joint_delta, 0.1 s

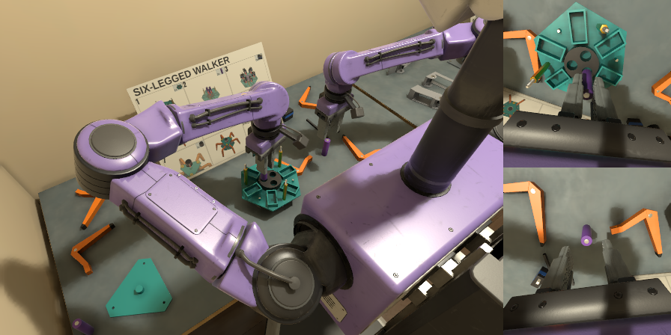R joints 117 59 62 127 -53 -94 89, 400 -199 101, 0 0 -100, -5 100 0, 44. L joints 117 30 70 120 -46 -89 124, 377 48 127, 0 0 -100, -25 97 0, 17. Torso joints 690. Base. Camera -47 360 745, 54 -35 -77, -56 -83 -2

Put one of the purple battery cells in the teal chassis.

L495498496500491506500492 B500500500
